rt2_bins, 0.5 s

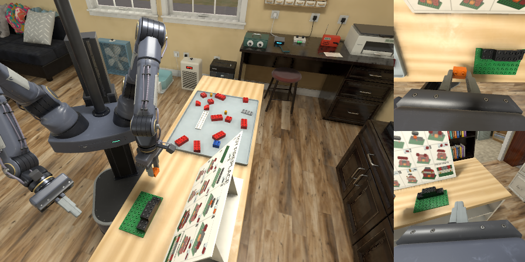R 578 -46 127, 61 59 -53, 69 -72 0, 0. L 452 206 94, 0 1 -100, 78 -63 -1, 31. Base. Camera 1012 210 765, -72 22 -66, 29 96 0

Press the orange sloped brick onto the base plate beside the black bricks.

0 128 128 128 128 128 128 252 197 81 123 127 129 138 255 128 128 128
